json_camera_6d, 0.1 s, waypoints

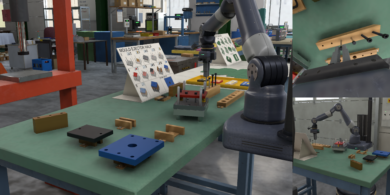R 309 -119 1660, 1 97 23, 52 -21 83, 10. Base. Camera 1252, -1 -97 -23
{"arm": {"position": [0.309, -0.119, 1.660], "rotation": [-0.853, -0.111, 0.510, 0.522, -0.206, 0.828], "gripper": 0.010}, "base": [0.000, 0.000, 0.000]}

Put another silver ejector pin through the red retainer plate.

{"arm": {"position": [0.308, -0.151, 1.652], "rotation": [-0.854, -0.109, 0.509, 0.521, -0.206, 0.829], "gripper": 0.000}, "base": [0.000, 0.001, 0.000]}
